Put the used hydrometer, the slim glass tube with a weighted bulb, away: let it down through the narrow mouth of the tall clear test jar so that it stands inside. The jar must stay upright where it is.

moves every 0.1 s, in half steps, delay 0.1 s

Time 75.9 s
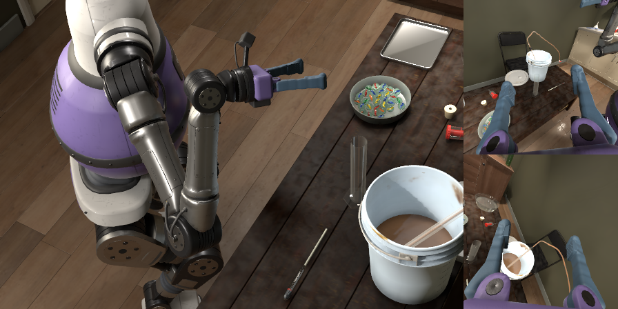C549 R512763522594517530535459416100e445827479 L502802648542518411418465455100e414830727

hold
R500510500498500504500
R500524503495498509500
R501540504492496516500
R502558506490496523500
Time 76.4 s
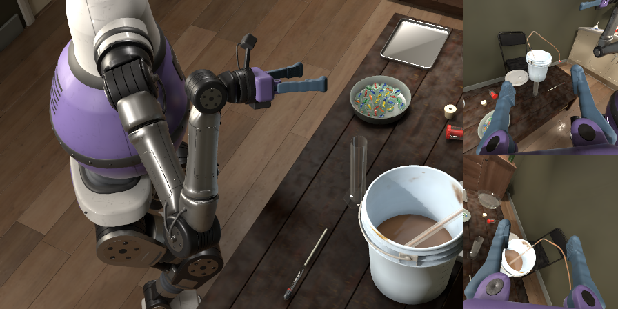C549 R512768523592525531539458418100e444827479 L502802648542518411418465455100e414830727

R503574510487494528500
R503586513483494531500
R503592513485494532500
R501598514485494532500
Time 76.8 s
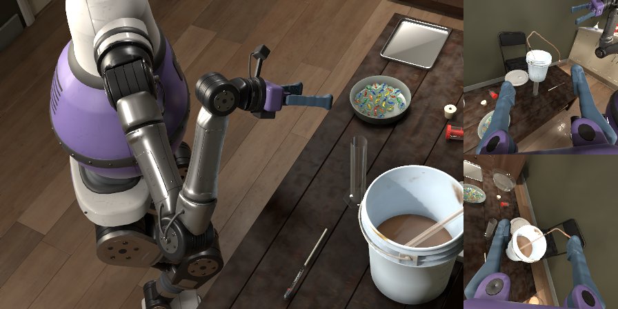C549 R513786526582548531552460424100e439828477 L502802648542518411418465455100e414830727

R501602514485494532500
R502604516485494532497
R502602516485494532500
R502602516486492531491
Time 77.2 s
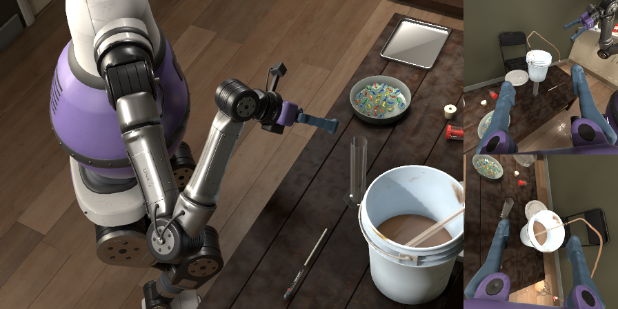C549 R513809529566570527564465432097e435827475 L502802648542518411418465455100e414830727

R502604516485494529500
R502604519485494529492
R502602519487494528500
R502600516487494528490e521492501
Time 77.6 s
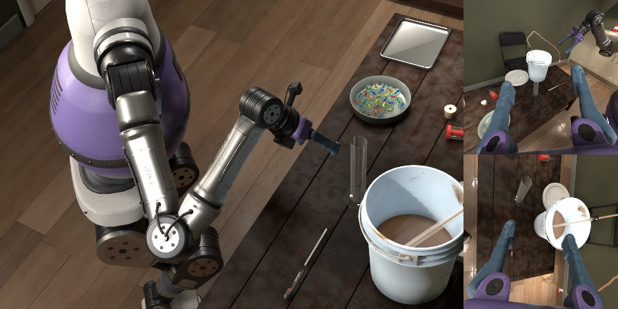C549 R514832533548585521574474439083e436824473 L502802648542518411418465455100e414830727

R502600516487494528500e530500509
R504600518487494528489e535510519
R501602517488494530500e538522529
R501602517488494530489e537532537
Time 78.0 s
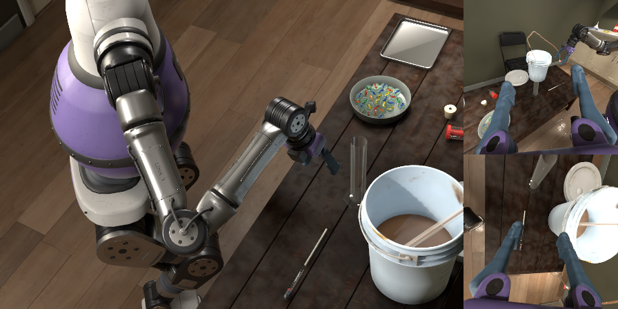C549 R515855537526596513582485444062e444826477 L502802648542518411418465454100e414830727

R502600519485494529500e537536545
R504600518485494529489e538536552
R502600516488494524500e528536549
R502600516492496516490
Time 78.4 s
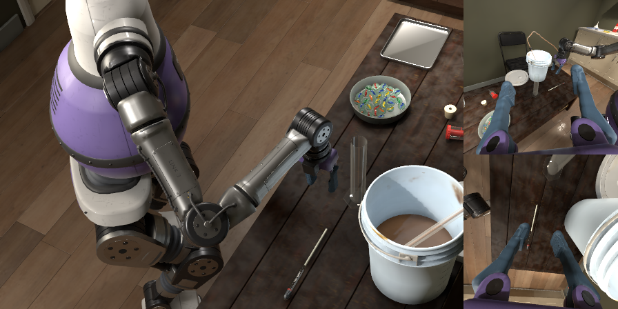C549 R515877540504600504586498449040e451834488 L502802648542518411418465454100e414830727

R504598518496498508500
R506598518498500501493
R506600518
R505600516
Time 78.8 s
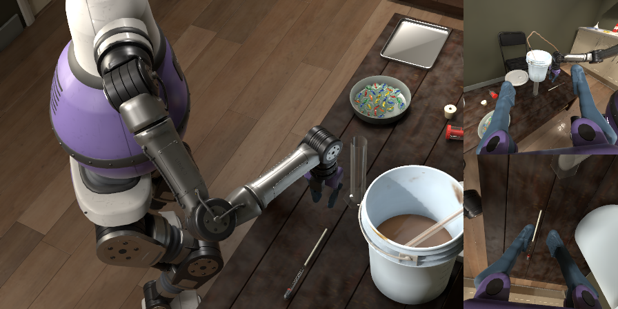C549 R516900544500600502587501450023e452840496 L502802648542518411418465455100e414830727

R504594515e493530536
R504584512e493528536
R503566508
R502546503500500500503
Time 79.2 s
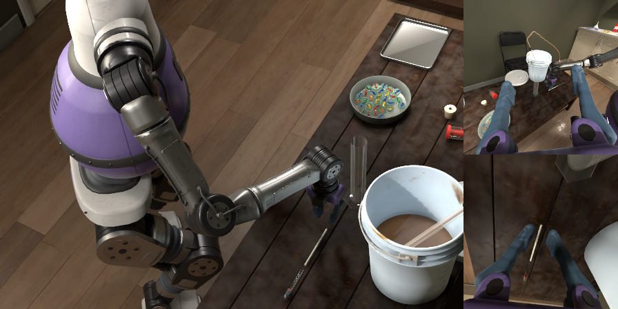C549 R517918547500600502586500450023e451846503 L502802648542518411418465455100e414830727

R501526502
R500510500
R500502500500500497496
hold
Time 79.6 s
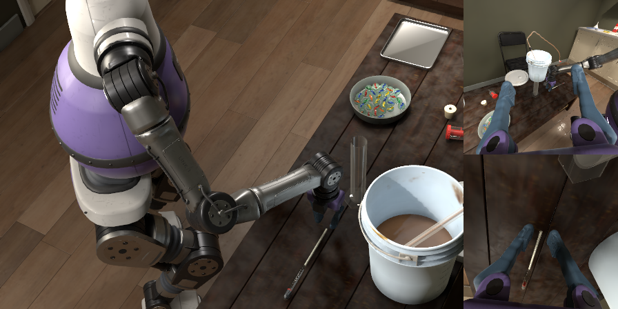C549 R517922547501600502587500450026e451847505 L502802648542518411418465455100e414830727

R500498500
R500498500500500500506
hold
hold
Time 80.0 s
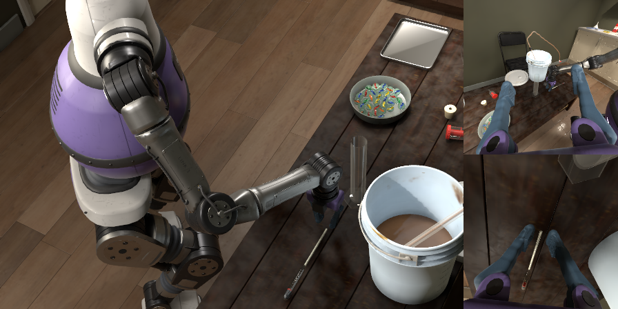C549 R517922547501600502587500450022e451847504 L502802648542518411418465455100e414830727

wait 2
R500502500
R500506500500502500500
R502510499
R502510499
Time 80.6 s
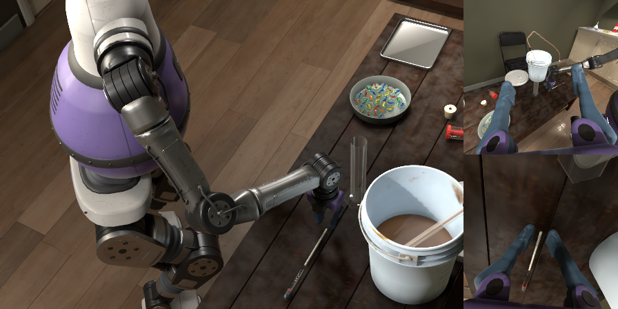C549 R517923547501600502586500449022e451847505 L502802648542518411418465455100e414830727

R502510499
R502512499500502500500
R502512499
R500510500
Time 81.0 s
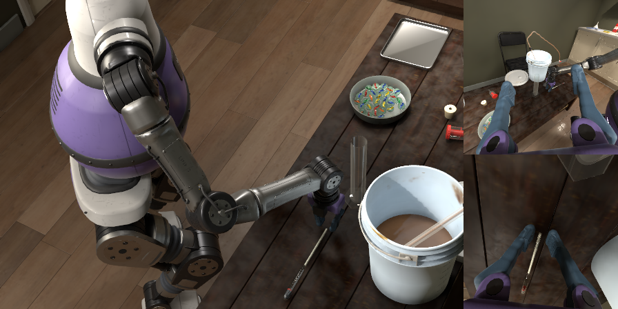C549 R518925547501600502586500449022e451847506 L502802648542518411418465455100e414830727

R500510500
R500510500
R500508500
R500506500
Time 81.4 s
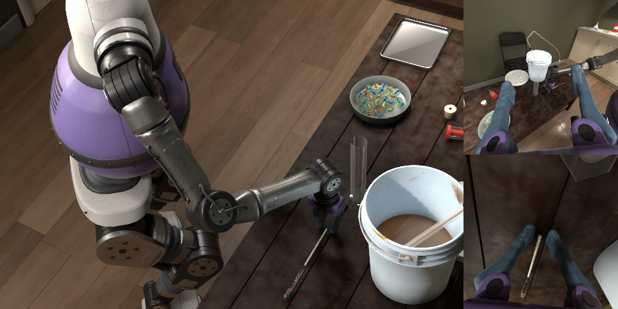C549 R517927547501600501586500449022e451848507 L502802648542518411418465455100e414830727

R500506500
R500506500
R500508500
R500508500
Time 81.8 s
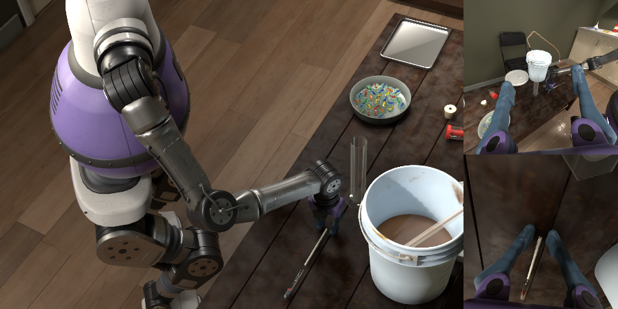C549 R518929547501600501586500449022e452848507 L502802648542518411418465455100e414830727

R500506500
R500500500
hold
hold
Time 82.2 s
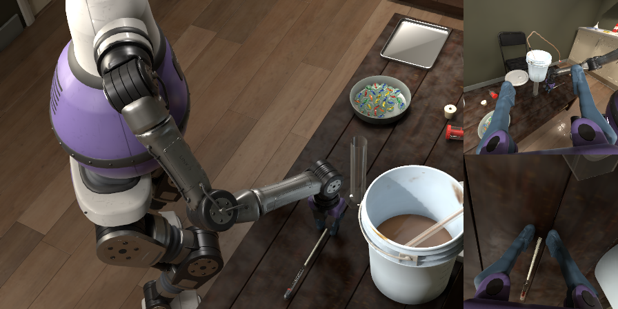C549 R518929547501600501586500449022e452848507 L502802648542518411418465455100e414830727

hold
hold
hold
R500502500500500500478
R500504500
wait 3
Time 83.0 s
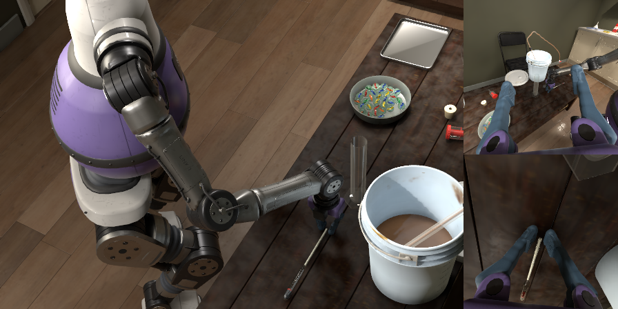C549 R518929547501600501586500449005e452848508 L502802648542518411418465455100e414830727

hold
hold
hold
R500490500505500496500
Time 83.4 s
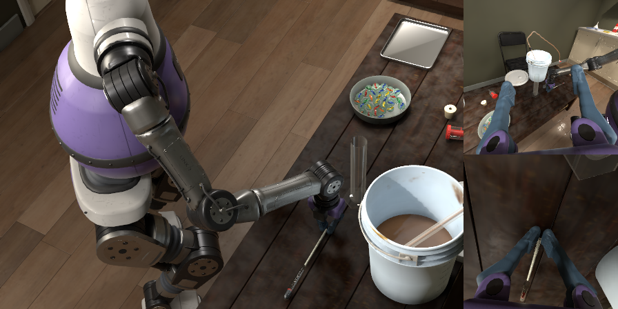C549 R518929547501600501586500449004e452848508 L502802648542518411418465455100e414830727

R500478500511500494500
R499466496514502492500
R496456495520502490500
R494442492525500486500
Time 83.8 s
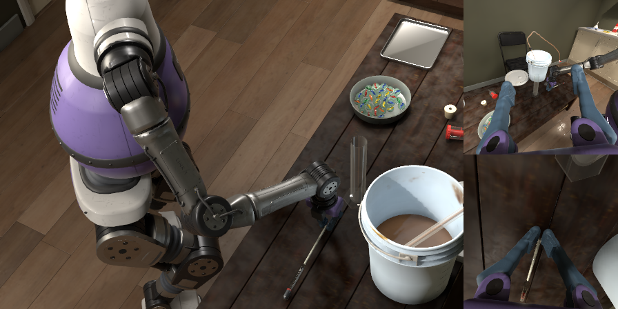C549 R517922546507599512585500448005e447846500 L502802648542518411418465455100e414830727

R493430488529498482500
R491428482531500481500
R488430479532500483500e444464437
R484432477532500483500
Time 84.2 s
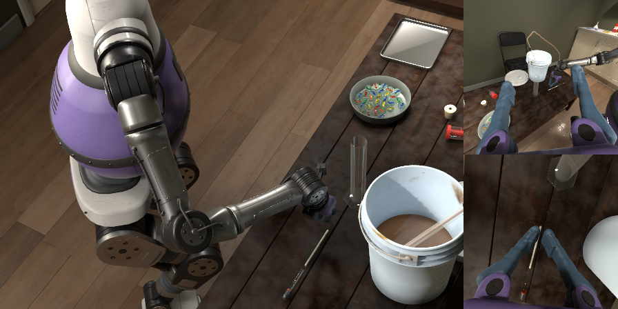C549 R515907543520592534585500448006e436839485 L502802648542518411418465455100e414830727

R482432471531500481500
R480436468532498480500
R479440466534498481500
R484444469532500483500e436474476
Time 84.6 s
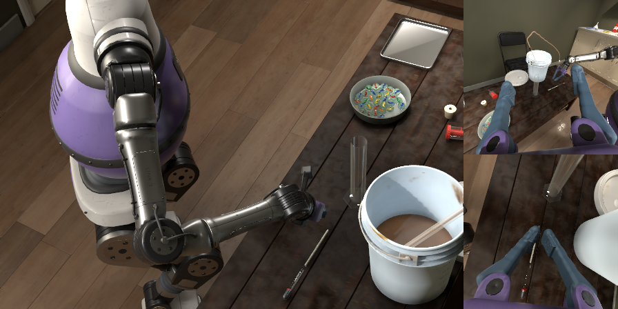C549 R510892536532577554586500449006e423827473 L502802648542518411418465455100e414830727

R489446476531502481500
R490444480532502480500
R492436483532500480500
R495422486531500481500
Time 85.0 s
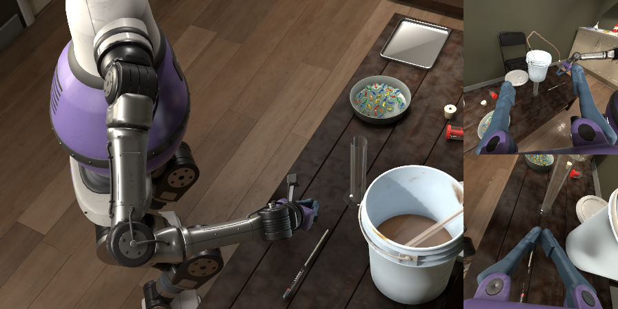C549 R508879531543557570586500448000e409828474 L502802648542518411418465455100e414830727

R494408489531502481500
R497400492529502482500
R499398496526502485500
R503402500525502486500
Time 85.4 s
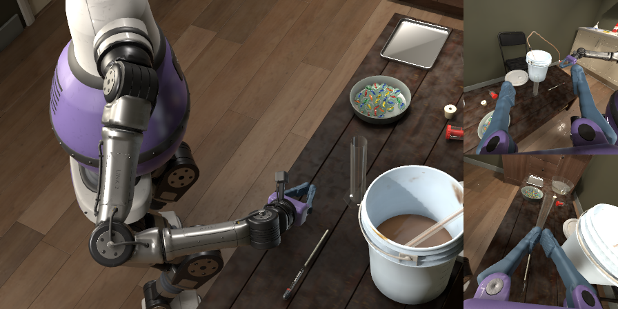C549 R507857530550536579585500447000e401831477 L502802648542518411418465455100e414830727

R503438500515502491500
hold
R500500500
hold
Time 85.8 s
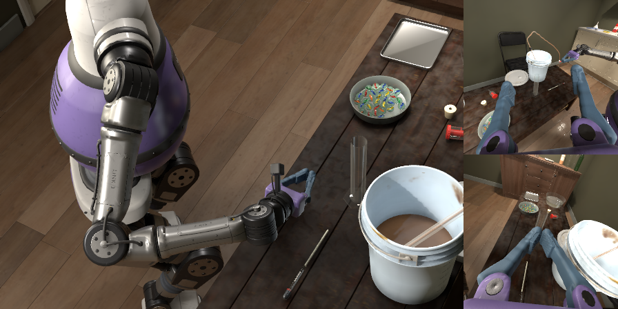C549 R508850530552528581584500446000e399832478 L502802648542518411418465455100e414830727

R500500500500500500500
R502508503495500504500
R505518506489500506500
R507532512483500511500
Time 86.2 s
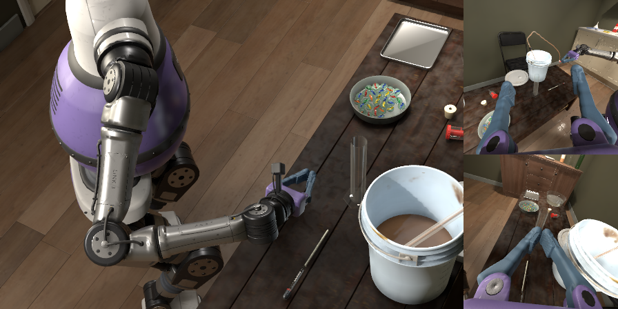C549 R508851531551533580584500446000e401830477 L502802648542518411418465455100e414830727

R509546515477500516500
R512558519474500518500
R514564517469500519500
R515568519468500520500
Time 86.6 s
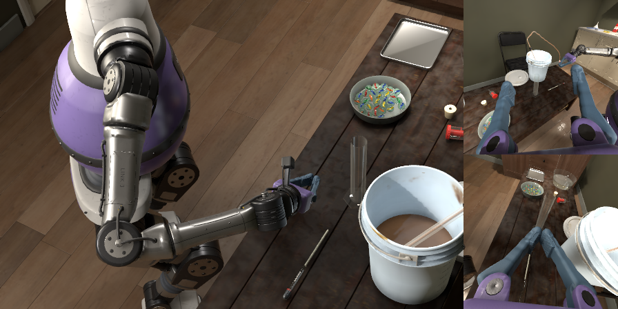C549 R511864535545554571585500447000e411822470 L502802648542518411418465455100e414830727

R513570520469500519514
R512572519469500519507
R511574517468500520510
R512576516468500520500
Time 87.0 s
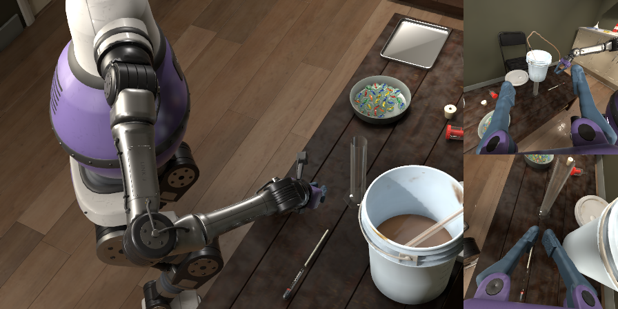C549 R513880539535575556585500447010e429815467 L502802648542518411418465454100e414830727

R512576516469500519504
R511576517468500520500
R509574515468500520505
R511572514469500519500
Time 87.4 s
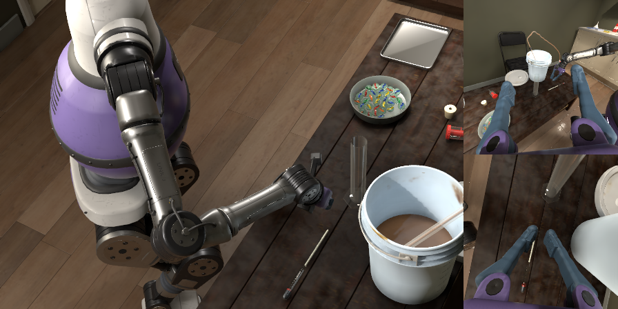C549 R516897543522591536585500447019e440829478 L502802648542518411418465454100e414830727

R507572512469500519500
R506568511468500520500
R505566509468500520503
R505560506472500516500
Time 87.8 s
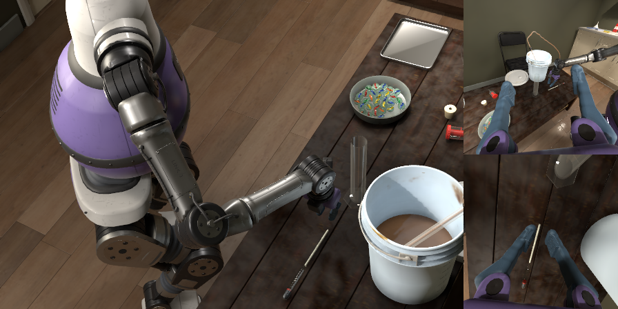C549 R518912545507599513585500447022e450838492 L502802648542518411418465454100e414830727

R504554505477500513500
R502546503486500508500
R500538503
R501524502
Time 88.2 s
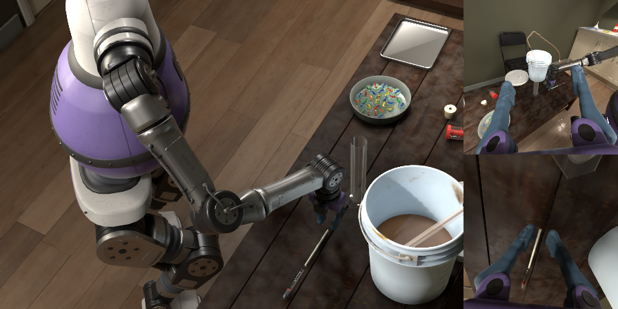C549 R518923546500600502585501447022e455842502 L502802648542518411418465455100e414830727

R500510500499500498500
hold
hold
hold
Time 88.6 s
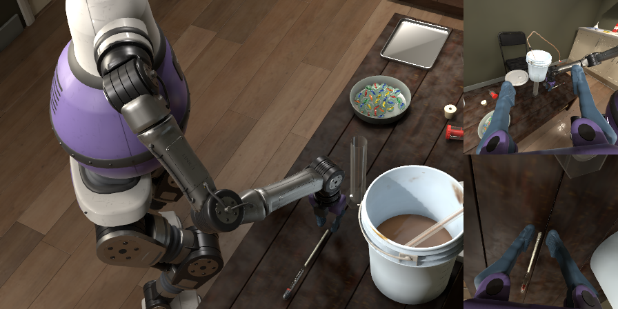C549 R518924546501600501585500447022e455843502 L502802648542518411418465455100e414830727

R499502498
R498508497
R499510496500502500500
R498510497
R498510497e495508506
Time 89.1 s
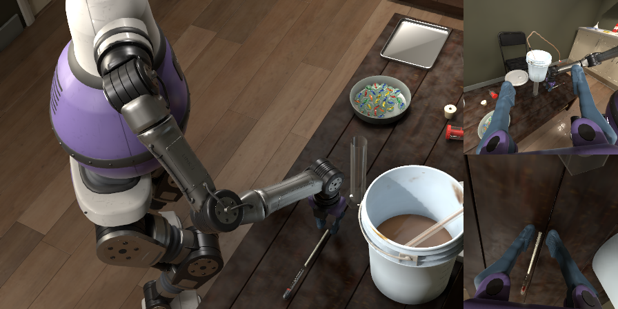C549 R518926545501600501585500447022e455843502 L502802648542518411418465455100e414830727

R499512498
R500510500
R500508500
R500506500
